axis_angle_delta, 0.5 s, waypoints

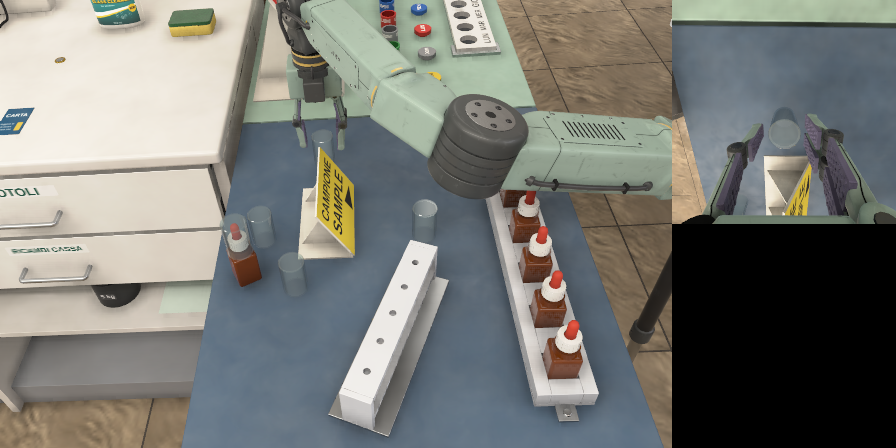R 767 -222 60, 0 0 -100, -100 1 0, 52. Base. Camera 697 639 715, 5 -70 -71, -100 1 -8

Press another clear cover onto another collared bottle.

position: -0.1 -0.1 -1.4
